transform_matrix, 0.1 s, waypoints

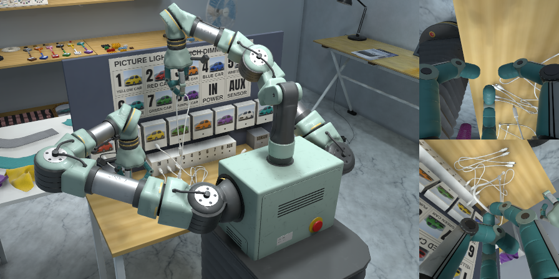R 499 37 416, 1 -6 -100, -25 97 -6, 16, tips 0 29 101, 9 4 147, -9 5 147. L 406 263 167, 0 0 -100, 91 42 0, 28, tips 0 22 132, 19 -11 133, -19 -11 132. Base. Camera -667 623 924, 76 -45 -47, -51 -86 0
right matrix: -0.967 -0.253 0.014 0.499 -0.254 0.965 -0.062 0.037 0.002 -0.064 -0.998 0.416; gripper: 0.016; thumb: 0.000 0.029 0.101; index: 0.009 0.004 0.147; middle: -0.009 0.005 0.147
left matrix: -0.421 0.907 0.001 0.406 0.907 0.421 0.002 0.263 0.001 0.001 -1.000 0.167; gripper: 0.028; thumb: 0.000 0.022 0.132; index: 0.019 -0.011 0.133; middle: -0.019 -0.011 0.132
base: 0.000 0.000 0.000

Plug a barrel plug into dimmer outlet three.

right matrix: -0.967 -0.255 0.018 0.490 -0.256 0.965 -0.065 0.039 0.000 -0.068 -0.998 0.422; gripper: 0.013; thumb: 0.000 0.028 0.102; index: 0.007 0.004 0.146; middle: -0.007 0.004 0.146
left matrix: -0.416 0.909 -0.001 0.406 0.909 0.416 0.000 0.264 0.001 0.000 -1.000 0.167; thumb: 0.000 0.023 0.132; middle: -0.018 -0.010 0.132
base: 0.000 0.001 0.000
